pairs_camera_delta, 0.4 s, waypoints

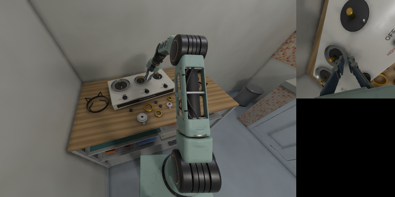R -6 -172 857, -33 49 81, 84 54 2, 15. Camera 1513, 0 -66 -75

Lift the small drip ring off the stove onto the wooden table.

position x=-8 y=+11 z=+19
